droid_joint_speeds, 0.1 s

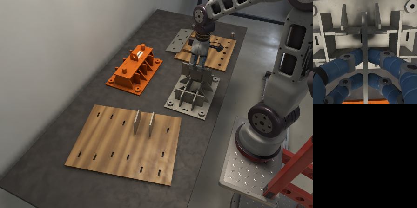R joints 31 3 126 1 51 -121, 621 -189 173, 0 2 -100, 2 100 2, 0, tips 18 -7 146, 18 8 147, -18 8 146, -18 -8 146. Torso joints 380. Base. Camera 468 618 840, 26 -60 -75, -92 -40 0

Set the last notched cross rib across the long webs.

[0.00, 0.07, 0.09, 0.00, -0.16, 0.00, 1.00, 0.000, 0.000, 0.000, 0.000, 0.000, 0.000, 0.000, 0.000, 0.000, 0.000, 0.000, 0.000, 0.000, 0.000, 0.000, 0.00]
